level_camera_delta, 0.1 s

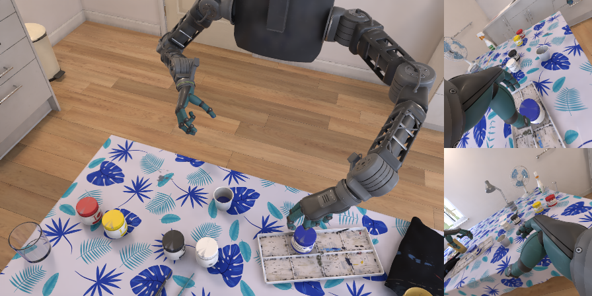R -44 790 821, 70 43 -58, -64 0 -77, 80, tips 15 -1 124, 24 94 126, 6 94 125, -10 41 66. L 246 794 462, 1 100 -1, 99 -1 15, 75, tips 15 -2 124, 24 -91 125, 7 -91 125, -10 -40 66. Base. Camera 919, 2 74 67, 100 -2 0

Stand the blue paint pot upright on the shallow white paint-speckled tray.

R500500500i500501500m500501500r500500500 L501462520500500500499t500500500i500499500m500499500r500500499 B500500500
